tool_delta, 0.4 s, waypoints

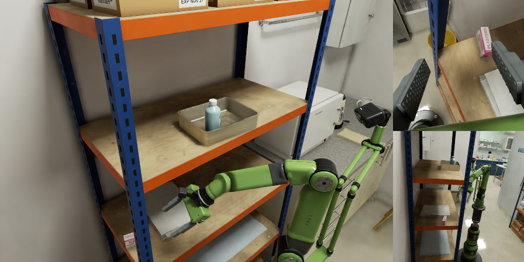R -92 707 619, -75 66 -6, -38 -35 86, 80. Camera 1875, 0 50 86, 100 1 0

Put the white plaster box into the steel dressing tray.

R423563623507502544500
